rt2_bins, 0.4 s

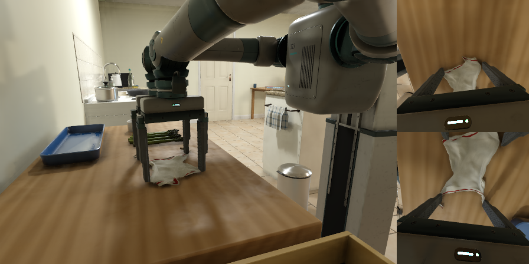R 575 84 13, 0 0 -100, 97 25 0, 127. L 542 240 21, 0 0 -100, 96 30 0, 120. Base. Camera 539 742 235, -10 -96 -24, -99 11 -2

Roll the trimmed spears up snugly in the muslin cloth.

0 128 128 128 128 128 128 1 128 131 134 127 129 122 96 128 128 128
